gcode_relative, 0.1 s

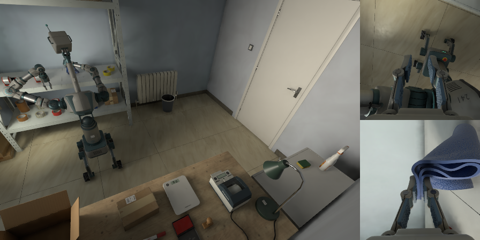R 803 28 1039, 91 -5 -42, -42 3 -91, 9. L 331 260 988, 9 2 -100, 20 -98 0, 30. Base. Camera -1660 -59 1941, 64 -45 -63, -51 -86 9

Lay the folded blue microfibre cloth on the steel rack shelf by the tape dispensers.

T1 G91 G1 X-14.8 Y4.0 Z-11.0 A0.0 B0.8 C-0.3 S0.0
